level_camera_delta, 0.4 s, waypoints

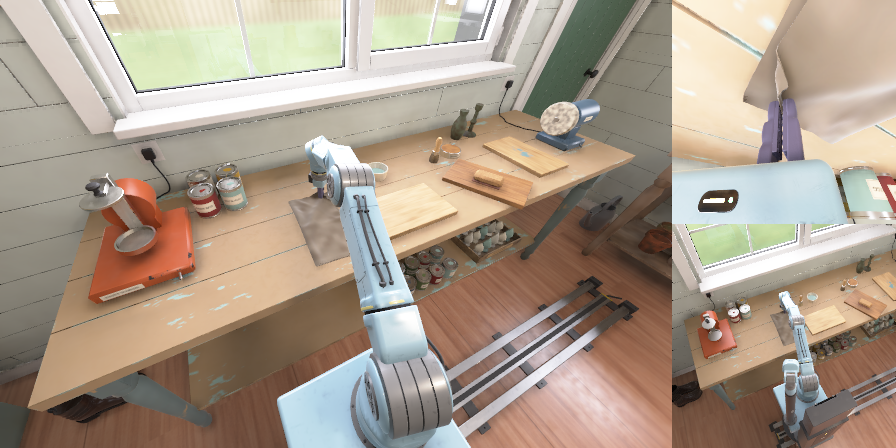R -60 620 796, -1 100 4, -34 3 -94, 2. Base. Camera 1526, 0 70 71, 100 0 0

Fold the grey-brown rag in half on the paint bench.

R500497502500500500520 B500500500
